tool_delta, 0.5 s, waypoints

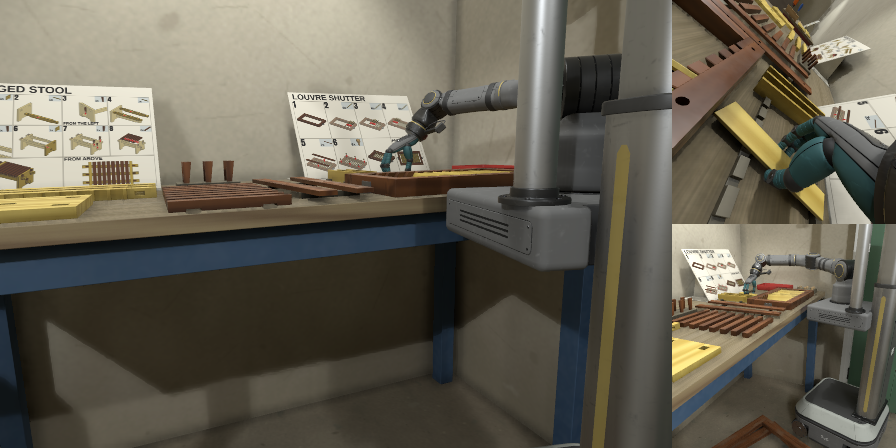R 170 74 1223, 0 100 0, -100 0 -8, 28, tips 13 20 105, 18 60 105, 3 60 105. Base. Camera 893, 0 17 99, 100 2 0

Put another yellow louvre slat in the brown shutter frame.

R500502451501500500485t501510498i500493498m500497499
